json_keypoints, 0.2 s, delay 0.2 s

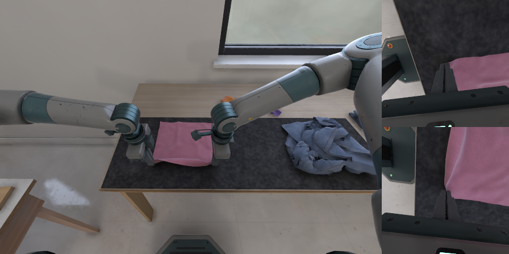R 451 -98 46, 1 0 -100, 100 0 1, 2. L 452 163 44, 1 -9 -100, 100 0 1, 2. Base. Head 0 49. Camera 134 1 627, 66 0 -75, 0 -100 0
{"right": {"points": [450.3, -97.7, 165.5, 440.3, -98.1, 45.4, 462.7, -98.0, 45.6]}, "left": {"points": [450.7, 173.6, 163.6, 463.3, 163.2, 44.2, 441.4, 163.3, 43.9]}, "base": [0.0, 0.0, 0.000], "head": [0.000, 0.851]}

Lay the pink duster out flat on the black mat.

{"right": {"points": [436.9, -97.8, 147.5, 425.9, -98.2, 27.5, 448.1, -98.3, 27.6]}, "left": {"points": [436.2, 175.0, 146.9, 447.0, 164.6, 27.4, 426.5, 164.6, 27.3]}}
